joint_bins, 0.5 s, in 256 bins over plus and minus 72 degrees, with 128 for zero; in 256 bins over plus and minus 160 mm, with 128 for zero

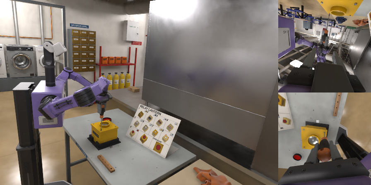R joints 127 44 74 119 -28 -104 -26, 386 -112 296, -2 2 -100, -78 -63 0, 33. L joints 153 72 12 128 33 -57 78, 384 122 310, 0 -100 -7, 100 0 1, 56. Torso joints 744. Base. Camera 219 -1345 809, 33 90 -28, 95 -32 8

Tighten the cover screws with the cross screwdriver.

138 127 118 129 128 137 159 63 128 128 128 128 128 128 128 152 128 128 128 128
